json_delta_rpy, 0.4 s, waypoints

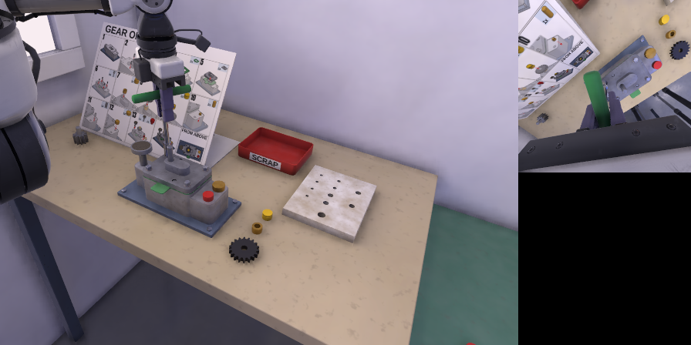R 622 115 189, 2 -1 -100, -43 -90 0, 16. Base. Camera 124 -335 517, 74 34 -58, 46 -88 7

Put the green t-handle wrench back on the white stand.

{"arm": {"position": {"x": 0.3, "y": 0.4, "z": 1.1}, "rotation": {"roll": -0.1, "pitch": -0.2, "yaw": 23.9}, "grip": 0.00}}
